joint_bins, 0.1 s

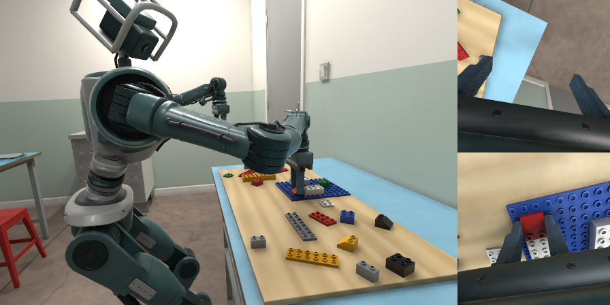R joints 69 37 -71 91 -107 95 59, 501 -182 40, 1 0 -100, 16 99 0, 31. L joints 82 68 -66 113 -86 106 -135, 399 319 183, 0 0 -100, 0 100 0, 110. Torso joints 339. Base. Camera 80 -852 325, 28 94 -21, 95 -30 -5

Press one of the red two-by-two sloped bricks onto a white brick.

126 128 127 127 127 126 127 0 128 128 128 128 128 128 128 255 128 128 128 128
